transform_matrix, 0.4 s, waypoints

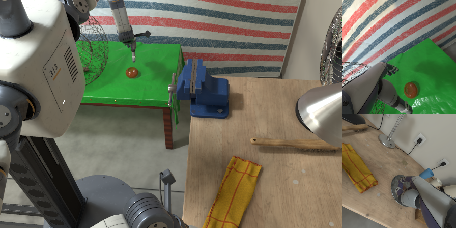R 520 -359 525, -1 -1 -100, 100 0 -1, 0, tips 33 78 95, 29 110 121, 5 40 64, -10 37 59, -22 37 54. L 90 742 177, 0 0 -100, 22 -98 0, 96, tips 16 12 123, 21 -106 124, 4 -106 125, -12 -107 121, -28 -103 103. Base. Camera 508 -594 1252, -12 65 -75, 99 13 -4
right matrix: -0.002 1.000 -0.015 0.520 1.000 0.001 -0.008 -0.359 -0.008 -0.015 -1.000 0.525; gripper: 0.000; thumb: 0.033 0.078 0.095; index: 0.029 0.110 0.121; middle: 0.005 0.040 0.064; ring: -0.010 0.037 0.059; little: -0.022 0.037 0.054
left matrix: 0.976 0.217 0.001 0.090 0.217 -0.976 0.002 0.742 0.001 -0.002 -1.000 0.177; gripper: 0.096; thumb: 0.016 0.012 0.123; index: 0.021 -0.106 0.124; middle: 0.004 -0.106 0.125; ring: -0.012 -0.107 0.121; little: -0.028 -0.103 0.103
base: 0.000 0.000 0.000

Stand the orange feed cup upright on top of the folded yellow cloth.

right matrix: -0.001 1.000 -0.014 0.520 1.000 0.001 -0.008 -0.358 -0.008 -0.014 -1.000 0.525; index: 0.029 0.108 0.122; middle: 0.005 0.040 0.065; little: -0.021 0.037 0.055
left matrix: 0.966 0.257 -0.004 0.069 0.257 -0.966 0.004 0.749 -0.003 -0.004 -1.000 0.153; thumb: 0.015 0.012 0.123; index: 0.021 -0.105 0.124; middle: 0.004 -0.107 0.125; little: -0.029 -0.104 0.102
base: -0.001 0.000 0.000
